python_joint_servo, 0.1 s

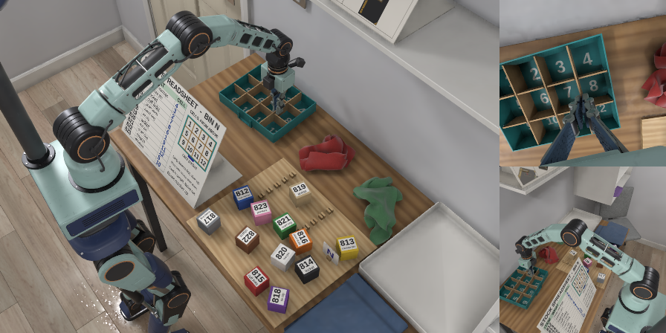R joints -3 64 2 66 -2 50 -4, 658 49 857, 0 1 -100, 16 -99 -1, 2. Torso joints 430. Base. Camera -92 -991 2251, 31 51 -80, 83 -56 -4
arm.servo_j([-0.057, 1.112, 0.034, 1.152, -0.031, 0.874, -0.066])
arm.gripper.move(0.002)
torso.move(0.430)
base.move(0.000, 0.000, 0.000)

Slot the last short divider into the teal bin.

arm.servo_j([-0.057, 1.122, 0.034, 1.149, -0.031, 0.865, -0.065])
arm.gripper.move(0.000)
